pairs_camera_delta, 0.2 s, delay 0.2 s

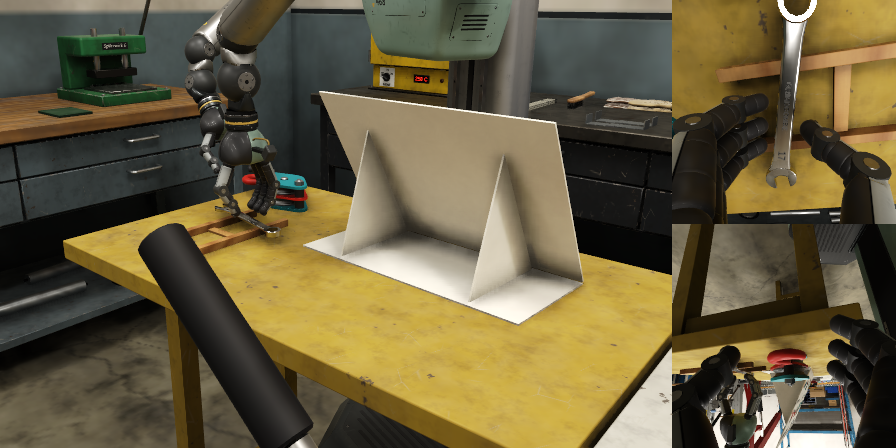R -237 -141 1535, 41 87 -28, 80 -19 56, 79, tips 0 -49 145, 23 47 147, 0 48 146, -23 48 146. L -168 -34 1229, 1 94 33, -81 21 -55, 28, tips 0 24 145, 23 -22 146, 0 -22 147, -23 -22 147. Base. Camera 1263, 0 -95 -32

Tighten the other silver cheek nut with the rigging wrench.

R: grip=+1 thumb thumb_x=+0 thumb_y=+0 thumb_z=+0 index index_x=+0 index_y=+0 index_z=+0 middle middle_x=+0 middle_y=+0 middle_z=+0 ring ring_x=+0 ring_y=+0 ring_z=+0 | L: position x=+1 y=+4 z=+0 rotation rx=-0.5 ry=+0.5 rz=+0.1 grip=+1 thumb thumb_x=+0 thumb_y=+0 thumb_z=+0 index index_x=+0 index_y=+0 index_z=+0 middle middle_x=+0 middle_y=+0 middle_z=+0 ring ring_x=+0 ring_y=+0 ring_z=+0
